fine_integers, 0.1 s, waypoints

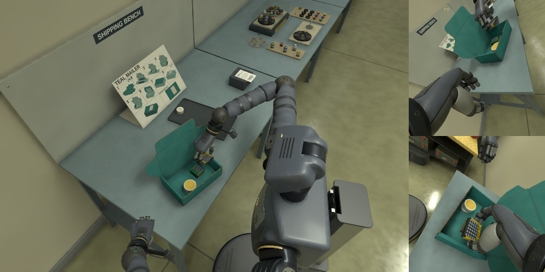R 374 -289 118, -1 0 -100, 57 82 -1, 48, tips 15 14 124, 23 76 125, 6 78 125, -10 43 56, -22 42 51. L 502 111 133, 14 -14 -98, -18 97 -16, 40, tips 14 -19 124, 21 -74 126, 4 -74 125, -13 -75 121, -27 -77 109. Base. Camera 214 411 1152, 14 -62 -77, -98 -22 -1
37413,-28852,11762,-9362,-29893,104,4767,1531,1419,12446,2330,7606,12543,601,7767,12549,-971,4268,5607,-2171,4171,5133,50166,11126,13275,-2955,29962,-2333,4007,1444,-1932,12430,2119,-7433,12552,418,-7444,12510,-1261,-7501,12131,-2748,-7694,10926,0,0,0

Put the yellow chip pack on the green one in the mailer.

41131,-26788,6411,-9972,-29752,-18,3358,1600,3178,12155,2343,6887,12438,600,6660,12273,-981,4292,5592,-2121,4132,5163,50176,11195,13246,-2956,29969,-2348,3874,1454,-1913,12431,2113,-7371,12548,423,-7383,12504,-1258,-7507,12128,-2754,-7708,10926,-1,1,0
